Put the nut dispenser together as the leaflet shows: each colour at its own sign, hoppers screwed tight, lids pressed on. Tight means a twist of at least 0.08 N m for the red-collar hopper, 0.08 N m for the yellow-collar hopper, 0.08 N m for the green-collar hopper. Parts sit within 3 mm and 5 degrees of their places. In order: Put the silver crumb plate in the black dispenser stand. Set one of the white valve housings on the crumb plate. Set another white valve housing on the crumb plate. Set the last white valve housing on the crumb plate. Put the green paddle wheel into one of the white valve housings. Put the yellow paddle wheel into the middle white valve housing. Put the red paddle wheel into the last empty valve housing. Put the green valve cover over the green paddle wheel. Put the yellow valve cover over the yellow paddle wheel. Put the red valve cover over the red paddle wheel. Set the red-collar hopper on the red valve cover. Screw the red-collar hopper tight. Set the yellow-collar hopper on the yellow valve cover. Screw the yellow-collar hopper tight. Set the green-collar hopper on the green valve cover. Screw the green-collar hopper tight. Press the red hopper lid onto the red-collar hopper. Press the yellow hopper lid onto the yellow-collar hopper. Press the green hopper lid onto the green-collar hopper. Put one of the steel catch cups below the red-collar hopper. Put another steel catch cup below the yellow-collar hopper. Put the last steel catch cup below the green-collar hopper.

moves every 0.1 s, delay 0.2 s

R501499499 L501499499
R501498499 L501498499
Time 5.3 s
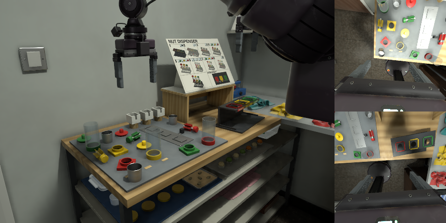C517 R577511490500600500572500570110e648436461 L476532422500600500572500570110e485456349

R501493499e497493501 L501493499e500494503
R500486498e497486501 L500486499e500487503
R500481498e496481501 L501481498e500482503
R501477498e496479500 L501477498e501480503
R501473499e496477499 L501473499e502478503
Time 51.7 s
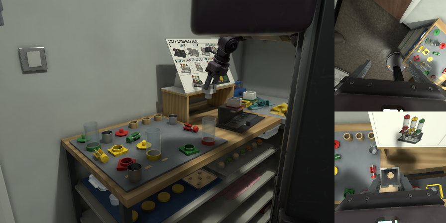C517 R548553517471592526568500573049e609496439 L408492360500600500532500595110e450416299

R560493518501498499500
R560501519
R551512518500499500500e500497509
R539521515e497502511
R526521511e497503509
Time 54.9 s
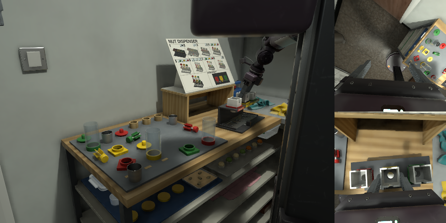C517 R591568534471592525565500576049e611491444 L408492360500600500533500595110e450416300

R501504499
R501504499
hold
hold
hold
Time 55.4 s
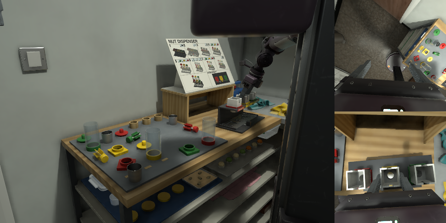C517 R591571534471592525565500576049e611492444 L408492360500600500533500595110e450416300

R501499499
hold
hold
hold
R500499499500500500516
hold
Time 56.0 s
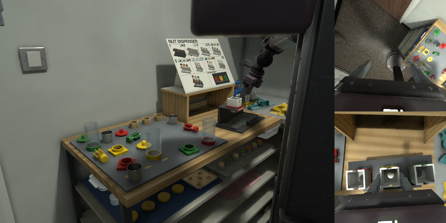C517 R591571534471592525565500576049e611491444 L408492360500600500532500595110e450416300

hold
R501500499
R501500499
R499491499
R498478498
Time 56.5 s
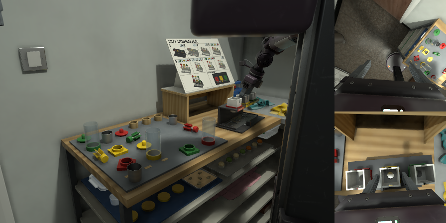C517 R591571534471592525565500576065e611491445 L408492360500600500532500595110e450416300

R492473494500503500500
R482476488500506500481
R468485482500510500500
R455494476499513500500
R447499473499515500500
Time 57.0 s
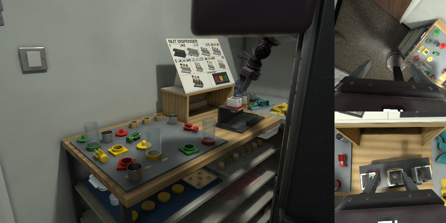C517 R585561531473592527570500571065e612491440 L408492360500600500532500595110e450416299

R445501473499516500500
R445503473499516500500
R446506473499516500500
R447509473499516500500
R448511473499516500500
